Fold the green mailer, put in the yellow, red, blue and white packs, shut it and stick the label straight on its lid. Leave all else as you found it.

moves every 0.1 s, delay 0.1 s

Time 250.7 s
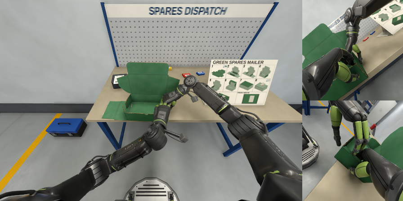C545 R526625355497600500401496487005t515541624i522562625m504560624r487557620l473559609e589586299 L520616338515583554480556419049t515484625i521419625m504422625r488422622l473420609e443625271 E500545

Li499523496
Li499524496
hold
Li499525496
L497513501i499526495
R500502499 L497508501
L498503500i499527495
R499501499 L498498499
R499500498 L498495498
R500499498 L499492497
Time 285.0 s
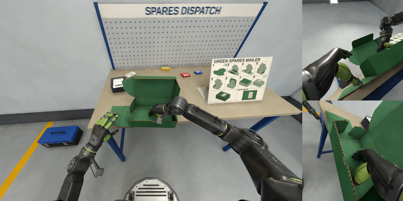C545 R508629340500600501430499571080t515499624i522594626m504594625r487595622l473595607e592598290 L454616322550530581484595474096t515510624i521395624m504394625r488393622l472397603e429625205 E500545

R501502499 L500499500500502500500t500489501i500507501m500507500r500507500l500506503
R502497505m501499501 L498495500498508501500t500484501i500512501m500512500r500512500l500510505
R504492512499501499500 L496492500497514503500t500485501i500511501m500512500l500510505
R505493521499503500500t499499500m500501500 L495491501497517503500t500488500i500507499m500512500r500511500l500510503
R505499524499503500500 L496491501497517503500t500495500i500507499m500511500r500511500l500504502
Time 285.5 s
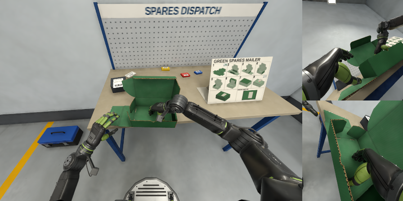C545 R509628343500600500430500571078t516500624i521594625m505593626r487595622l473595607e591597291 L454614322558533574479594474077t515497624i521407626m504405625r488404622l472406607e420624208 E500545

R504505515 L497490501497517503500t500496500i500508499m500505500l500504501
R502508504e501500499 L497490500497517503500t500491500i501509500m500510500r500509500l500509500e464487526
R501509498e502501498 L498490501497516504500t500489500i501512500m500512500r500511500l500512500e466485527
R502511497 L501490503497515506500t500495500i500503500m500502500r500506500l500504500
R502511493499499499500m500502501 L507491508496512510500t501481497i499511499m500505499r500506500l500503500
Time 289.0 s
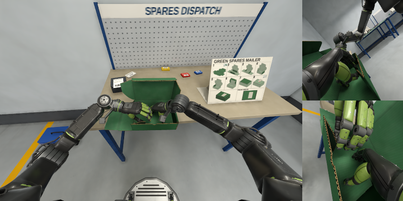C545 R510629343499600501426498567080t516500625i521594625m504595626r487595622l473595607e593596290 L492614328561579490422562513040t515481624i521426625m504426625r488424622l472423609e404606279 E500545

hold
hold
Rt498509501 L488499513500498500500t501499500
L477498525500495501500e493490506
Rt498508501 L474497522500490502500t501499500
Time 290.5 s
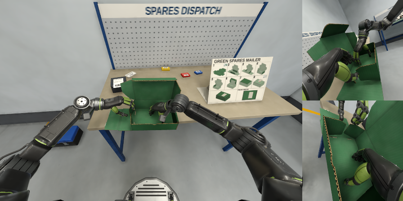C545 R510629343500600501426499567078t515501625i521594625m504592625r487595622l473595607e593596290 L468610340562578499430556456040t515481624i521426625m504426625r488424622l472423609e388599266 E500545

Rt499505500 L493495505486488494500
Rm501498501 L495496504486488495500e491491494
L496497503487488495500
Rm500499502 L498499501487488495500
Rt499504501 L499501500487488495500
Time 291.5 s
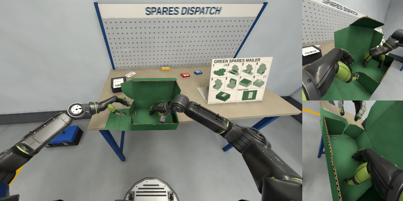C545 R510629343499600501426499567077t515501625i521594625m504592626r487595622l473595607e593596290 L464609343579561495472530409040t515481624i521426625m504426625r488424622l472423609e379591259 E500545

Rt500502500m500502501 L500500500487488495500
L500501500486488495500
Rm500502500 L499500500486488495500
Rt500501500m500503500 L499500500486488494500
L500500500486487494500
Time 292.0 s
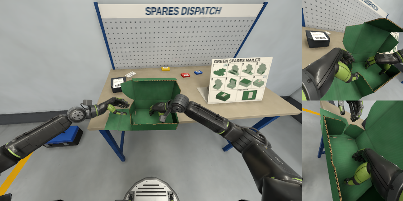C545 R510629343499600501426499567078t515501625i521594625m504592625r487595622l473595607e593596290 L464609343585553499493509401040t515481624i521426625m504426625r488424622l472423609e376585259 E500545

Rm500503501 L500501499486488495500
Rm500504501 L499501499486488495500
Rt500500501 L500500500486488494500
L500501502487488495500t500495500i500504500m500505500r500506500l500505500
Rt500499500 L499506514490491496500
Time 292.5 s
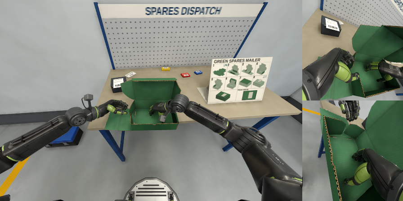C545 R510629343500600501426499567077t515501625i521594625m504593625r487595622l473595607e593596291 L463610343590544508518480404040t515481624i521426625m504426625r488425622l472423609e376586257 E500545

Rm500505501 L500511524495495498500t500495500i500504500r500506500
Rt500498499 L510508513500497501500t500496499i500501500m500501500l500502500
L522503495504497503500t501483496i500508499m500505499
Rt500498500m500506501 L529500487507495505500t500494499i500503500m500502500
Rm500507501 L530499490508492506500t501483495i500509498m500506498
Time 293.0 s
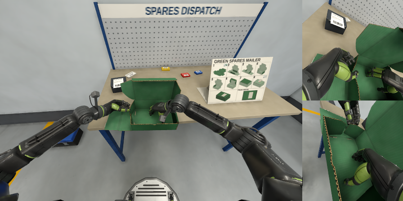C545 R510629343499600501426499567078t515500624i521594625m504592625r487595622l473595607e593596290 L467613348589544513526476406026t515472623i521431625m504432625r488431622l472428609e381593260 E500545

L530499496505489504500t499509502i500497501m500498501
Rt500497500 L530499502502487501500i500496501e538537508
Rm500507501 L530499508500487500500m500496501e541532513
Rt500496500 L527500513500489500500i500496501e541525515
Rt500495499m500508500 L523501519500494500500e533514517
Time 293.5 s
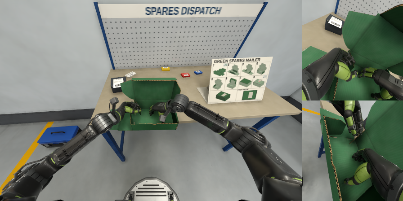C545 R510629343500600501426499567077t515501625i521594625m504593625r487595622l473595607e593596291 L484613349581547536547485413027t515474624i521432625m504432625r488431622l472429609e403614265 E500545

L518501521500498500500i501500500
L510500514i500501499
Rt500495499 Lm501499500
Rt500495499
Rm499505501 Lm501498501
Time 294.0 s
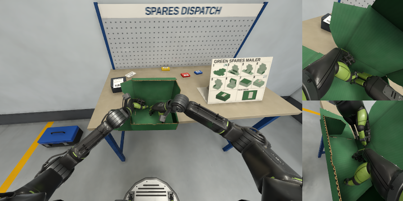C545 R510629343499600501426499567079t515501624i521594625m504595625r487595622l473595607e593596290 L490614355579547539551485415028t515475624i521432625m504433625r488431622l472429609e410616270 E500545

Rt500494500 L499499498
Rt500494500 L488498488500501500500m500498501
L475499477500503500500
L468499478500508500500
L467500485500514500500i500499501e448464483
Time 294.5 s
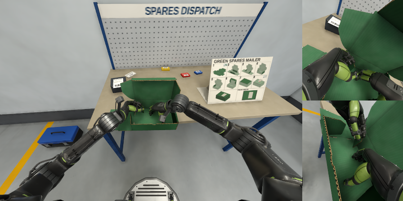C545 R509629343499600501426499567082t515498625i521594625m504596625r487595622l473595607e593596290 L483613349581547536547485413028t515475624i521433625m504431625r488431622l472429609e403614265 E500545

Rm500503500 L466500495498515499500e449454491
Rt500497499 L463499502495513497500i500497501m500501500
Rm500502500 L457489502496507497500
Rt500498499 L455480499499503499500t500506500i499488501m500495499r500494500l500494500
Rm500502501 L470482496505505504500t500518500i500480500m500482500r500483500l500483500
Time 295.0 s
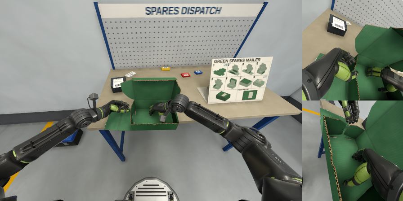C545 R510629343499600501426499567084t515496624i521594625m504596625r487595622l473595607e593596290 L462610346588545517529480406029t515475624i521431625m504431626r488431622l472429609e379591258 E500545

Rt500501500 L486491496510508507500t500529500i500472500m500473500r500473500l499477497
Rm500502502 L494497496512510508500t501532498i500473499m500473501r500473500l500478494
Rt501501501m500501502 L496498497513510509500t501522498m500478499r500480499l501486495
Rt501502501 L497498497513510509500i500491498r500489499l501491496
L497498496513510509500i500496499m500494499r500493499
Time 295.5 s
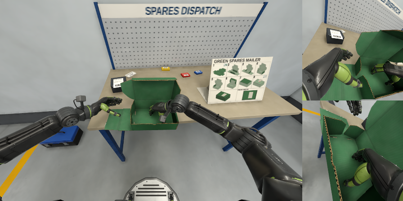C545 R510629343499600502426498567084t515497624i521594625m504596625r487595622l473595607e593596290 L455606344583554513514502401096t515511623i521398625m504397626r488398622l472400604e372578254 E500545

Rt501503500m500500501 L496498496513510509500l499497498
L496498497514511509500
Rt501504500 L496498497514511509500
L497498496513510509500l500500501
Rt500505501m500499501 L497498496513510509500
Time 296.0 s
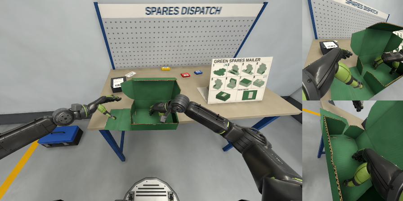C545 R510629343499600502426498567083t515497624i521594625m504596625r487595622l473595607e593597290 L452606342576564512492527404096t515512623i521394624m504394625r488393621l472396602e370572253 E500545

L496498496513511509500l501500500
Rt500505501m500498501 L497498496513511509500l500499499
Rt500506501 L497498496514511509500
Rm500497501 L497498496514511509500
Rt501507501 L497498496513510509500
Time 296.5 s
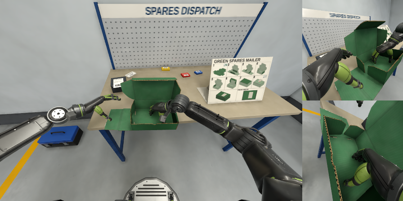C545 R510629343499600502426498567083t515497624i521594625m504596625r487595622l473595607e593596290 L449605340567573515468547418096t515512623i521394624m504394625r488393621l473398604e370576250 E500545

L497499496513510509500
Rt501508501m500496501 L496499496513511509500
L496498496513511508500
L497498496513510508500
Rt501509501m501495501 L497499496513510509500
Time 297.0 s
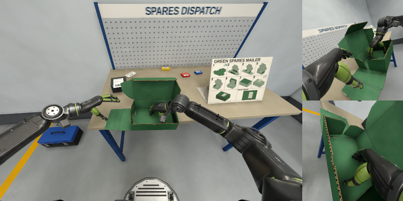C545 R510629343499600502426498567083t515497624i521594625m504596625r487595622l473595607e593596290 L446605338559578521445558440096t515512623i521394624m504394625r488393621l473398604e372581248 E500545

L497500495513510509500
Rt501510502 L499503490512506505500
Rm500494501 L502506485511501500500e499503480
Rt500511502 L505510479510496495500e501507469
L507514475509492491500e509521459
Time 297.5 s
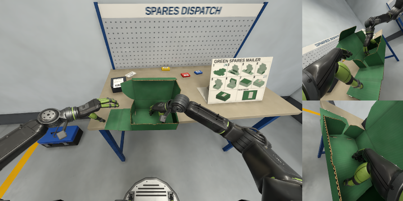C545 R510629343499600501426499567083t515498625i521594625m504596625r487595622l473595607e593596290 L446608331556575536437566460096t515512623i521394624m504394625r488393621l473398604e372585239 E500545

Rt500511501 L508516472508490488500e521536450
Rm500493501 L509517471508489488500
L509517478509488489500
Rt501511500 L510517487509487490500
Rm501492501 L512516495509487491500
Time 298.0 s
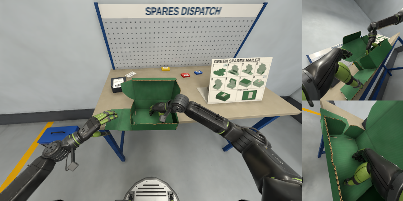C545 R510629343499600501426499567082t515499625i521594625m503596625r487595622l473595607e593596291 L449615320559556558459583461096t515512623i521394624m504394625r488393621l473398604e386603216 E500545

L513516500510487491500
Rm501491500 L512516503510487492500
L512515504509487492500e565525489
R502510498m501491501 L509510503506491495500e544514495
Rm500493501 Le517504498
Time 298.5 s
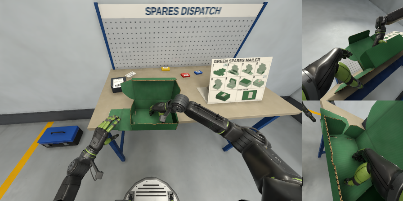C545 R510629343500600501426499567078t515501624i521594625m504594625r487595622l473595607e593596291 L455623321549534580482594471096t515512623i521394624m504394625r488393621l473398604e425623204 E500545

Rt501507501m500493501
L500500501500500500500
hold
Rt501507501
Rm500495501
hold
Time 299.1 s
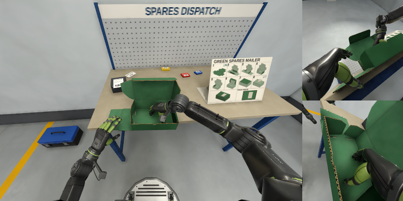C545 R510629343500600501426499567078t515500624i521594625m504593625r487595622l473595607e593596291 L455623321549534580482594471096t515512623i521394624m504394625r488393621l472398603e427623204 E500545

Rt500506501
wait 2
Rt500505500m500496500
hold
Rm500497500
hold
Rt501504501
Rm500497501
hold
Rm500498501
Rt501503500
hold
Rm500499501
hold
Rt501502500
L503499509
Rt501502501m499500501 L506498519
L507497524e494508522
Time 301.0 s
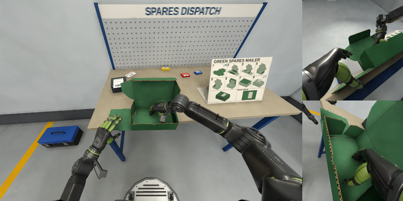C545 R510629343499600501426499567078t515500624i521594625m504593625r487595622l473595607e593596291 L457623325549534581482594471096t515512623i521394624m504394625r488393621l472397603e426625207 E500545

Rt501501501 L506496523e494507521
L504490513502501499500e496504514
Rm500501501 L501483503504502498500t499499501
L500479499505502497500t499498501
Rt501500500 L501477498506503496500t498496501
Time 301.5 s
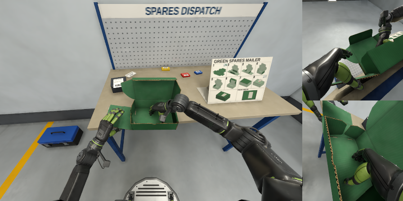C545 R510629343500600501426499567078t515501625i521594625m503593625r487595622l473595607e593596291 L458616330551529581484596476096t517516622i521394624m504394625r488393621l472397603e424627213 E500545

Rm501501501 L504478497507504495500
Rt501499500 L506480497508504495500t498495501
Rm501502501 L508482498508507494500t499496501
Rt500499500 L509485499508509494500t500496501e501504514
Rt500498500 L507491500505506496500t501495502e499502511
